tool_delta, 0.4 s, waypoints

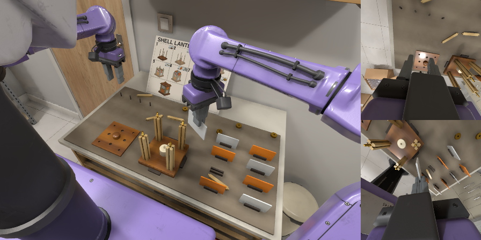R 67 370 366, 0 100 0, 85 0 53, 2. L -247 408 631, 0 100 0, 92 0 -40, 40. Base. Camera 626, 2 71 70, 100 -3 0

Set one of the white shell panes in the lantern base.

R564449495500500556498 L500500500500500500500 B500500500
